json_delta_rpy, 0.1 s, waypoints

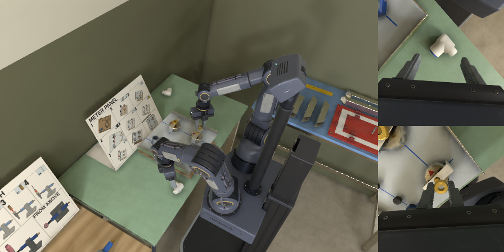R 336 -107 143, -1 -1 -100, -65 -76 2, 26. L 304 208 84, -20 -16 -97, -64 77 0, 78. Base. Camera -79 997 1296, 28 -65 -70, -87 -48 10

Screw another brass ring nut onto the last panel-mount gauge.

{"right": {"position": {"x": 3.7, "y": 11.4, "z": -6.5}, "rotation": {"roll": 0.5, "pitch": -0.3, "yaw": 5.5}, "grip": 0.00}, "left": {"position": {"x": -0.3, "y": -0.2, "z": 0.1}}, "base": {"forward": 0.0, "left": 0.2, "turn_left": 0.0}}
